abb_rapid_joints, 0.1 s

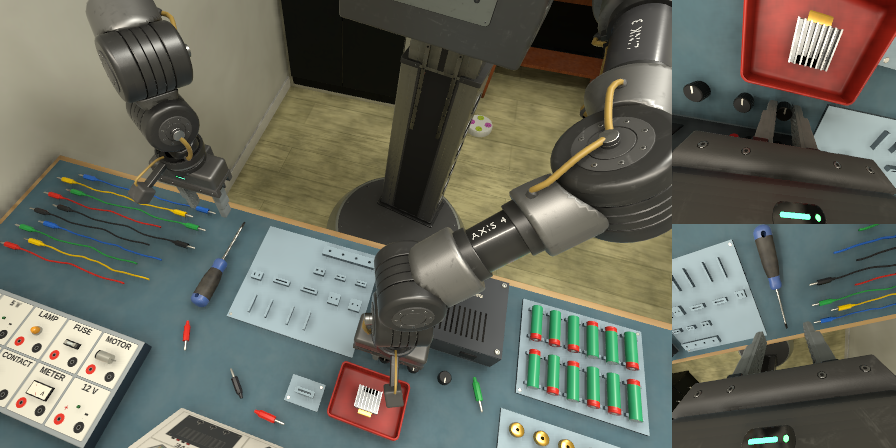R joints 100 23 -116 92 -68 8 -32, 556 -202 152, 0 0 -100, 19 -98 0, 52. L joints 86 12 -126 67 -54 10 -19, 599 186 14, 0 0 -100, 20 -98 0, 21. Torso joints 784. Base. Camera 777 200 719, -45 -28 -85, -50 86 -2
T_ROB_R: MoveAbsJ [100.2,23.0,-115.7,92.3,-67.9,8.3,-32.4], vmax, fine, tool0;
T_ROB_R: g_MoveTo 52.4;
T_ROB_L: MoveAbsJ [86.4,11.8,-126.3,66.7,-54.0,10.5,-18.7], vmax, fine, tool0;
T_ROB_L: g_MoveTo 20.9;
Set_torso [783.6];
Set_base [0.0,0.0,0.0];

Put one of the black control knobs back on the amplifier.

T_ROB_R: MoveAbsJ [100.2,23.0,-115.7,92.4,-67.9,8.3,-32.4], vmax, fine, tool0;
T_ROB_L: MoveAbsJ [87.6,12.3,-125.8,68.1,-54.8,10.5,-18.2], vmax, fine, tool0;
T_ROB_L: g_MoveTo 0.2;
